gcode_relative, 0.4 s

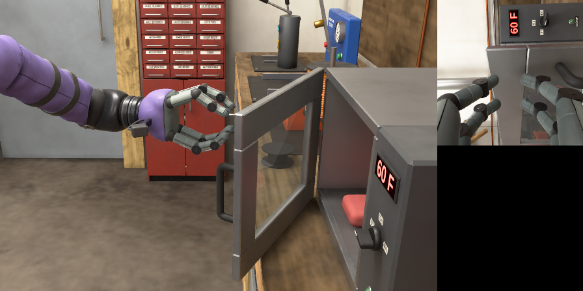R 507 475 1186, 96 -26 0, 0 0 -100, 26, tips 18 -21 147, 18 21 146, -18 21 146, -18 -21 146. Camera 504 -306 1456, -1 93 -37, 100 1 0

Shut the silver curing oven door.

G91 G1 X11.8 Y-4.2 Z-0.2 A0.0 B0.0 C0.5 S26.8
